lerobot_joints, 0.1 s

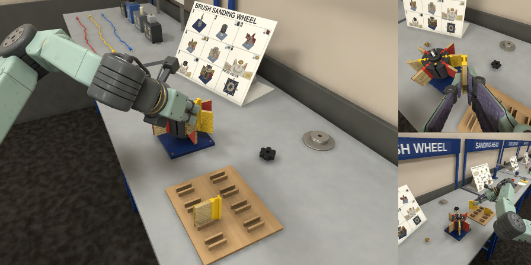R joints -59 110 68 128 109 105 -99, 712 35 1038, 64 42 -65, 55 -83 1, 8. Torso joints 600. Base. Camera 500 -479 1396, 33 73 -60, 90 -43 -2
{"j1.pos": -59.0, "j2.pos": 110.4, "j3.pos": 67.8, "j4.pos": 127.7, "j5.pos": 109.5, "j6.pos": 105.3, "j7.pos": -98.8, "grip.pos": 7, "t1.pos": 599.8, "forward.pos": 0.0, "left.pos": 0.0, "turn_left.pos": 0.0}

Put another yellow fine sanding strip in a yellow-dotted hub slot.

{"j1.pos": -64.0, "j2.pos": 110.5, "j3.pos": 68.2, "j4.pos": 127.6, "j5.pos": 109.6, "j6.pos": 107.8, "j7.pos": -100.8, "grip.pos": 0, "t1.pos": 599.8, "forward.pos": 0.0, "left.pos": 0.0, "turn_left.pos": 0.0}
